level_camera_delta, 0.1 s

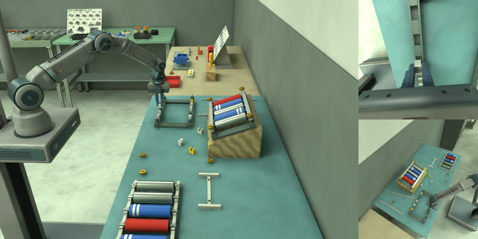R -129 722 1604, 0 100 0, 100 0 -10, 13. Base. Camera 1637, -1 46 89, 100 3 0

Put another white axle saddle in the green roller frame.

R499508503501499500494 B500500500
